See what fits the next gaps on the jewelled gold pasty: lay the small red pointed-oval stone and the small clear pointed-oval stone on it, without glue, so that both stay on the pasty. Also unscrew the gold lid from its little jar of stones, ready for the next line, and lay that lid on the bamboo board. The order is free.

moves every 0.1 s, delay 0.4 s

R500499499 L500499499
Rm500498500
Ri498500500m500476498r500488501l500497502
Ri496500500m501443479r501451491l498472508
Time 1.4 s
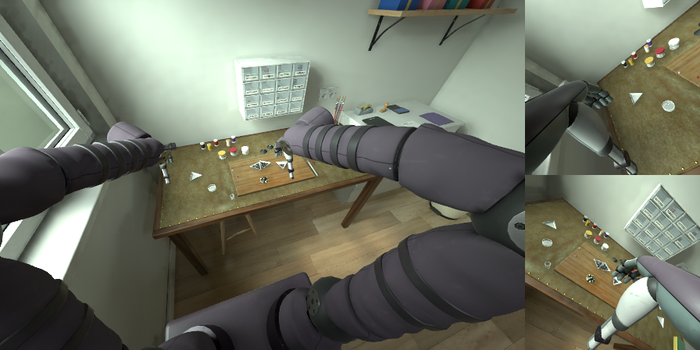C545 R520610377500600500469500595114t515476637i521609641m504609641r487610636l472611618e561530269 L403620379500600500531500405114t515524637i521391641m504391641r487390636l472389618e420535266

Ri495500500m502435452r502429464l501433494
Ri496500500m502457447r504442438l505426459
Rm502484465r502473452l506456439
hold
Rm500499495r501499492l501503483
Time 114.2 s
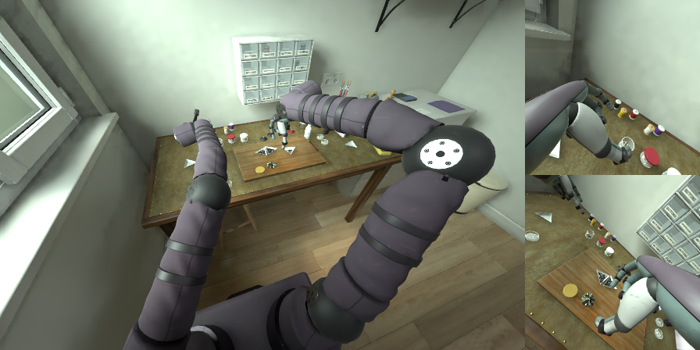C545 R519611409501600500453500588039t515503640i515581641m507535580r491532570l478532562e572546303 L426620447535556575591500458049t515503640i515413641m507465580r491468570l478468562e472582313

hold
hold
hold
hold
hold
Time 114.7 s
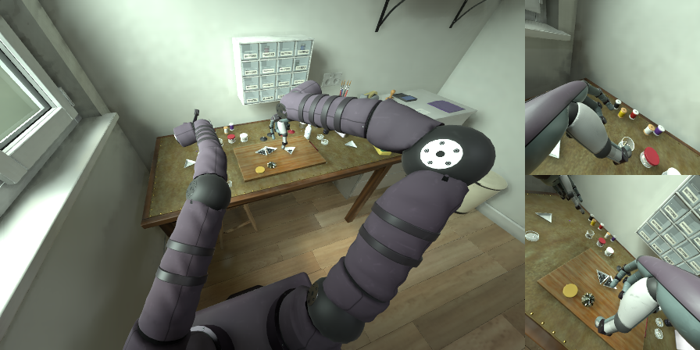C545 R519611409501600500453500588039t515503640i515581641m507535580r491532570l478532562e572546303 L426620447535556575591500458049t515503640i515413641m507465580r491468570l478468562e472582313

done
